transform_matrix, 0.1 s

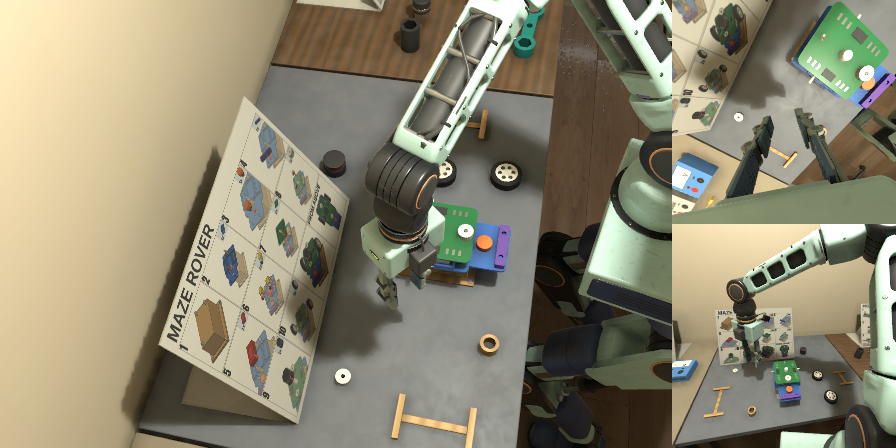R 338 298 148, 0 -1 -100, -48 -88 1, 40. Base. Camera 148 757 1140, 28 -44 -85, -90 -42 -8
matrix: 0.878 -0.478 -0.002 0.338 -0.478 -0.878 -0.005 0.298 0.001 0.006 -1.000 0.148; gripper: 0.040
base: 0.000 0.000 0.000

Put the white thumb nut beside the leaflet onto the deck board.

matrix: 0.942 -0.335 0.003 0.347 -0.335 -0.942 -0.002 0.322 0.003 0.001 -1.000 0.142
